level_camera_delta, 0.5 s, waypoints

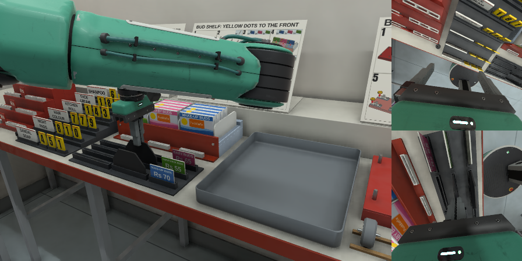R -174 320 737, 0 100 1, -53 1 -85, 3. L -584 124 995, 0 100 0, 95 0 -33, 110. Base. Camera 1226, -2 38 93, 100 5 0

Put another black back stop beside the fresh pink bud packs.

R525403555497500502498 L500500500 B500500500
